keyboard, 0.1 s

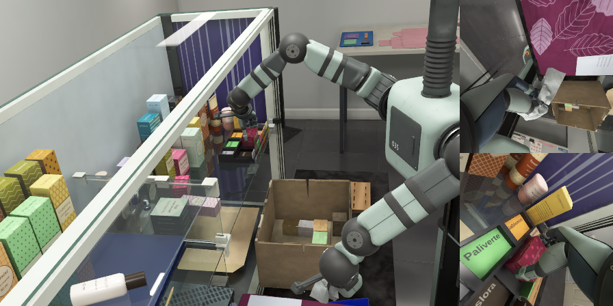R -14 735 1534, 10 99 -2, 20 0 98, 67, tips 15 -1 105, 17 79 106, 3 78 105, -11 77 102. L 142 734 782, -21 36 91, -59 -79 17, 0, tips 9 -37 103, 18 -41 105, 3 -43 108, -10 -38 102. Base. Camera 1093, -5 46 88, 99 11 0

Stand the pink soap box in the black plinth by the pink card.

R> x11 thumb 0 -8 -1 index 0 4 -1 middle 0 3 0 ring 0 2 0
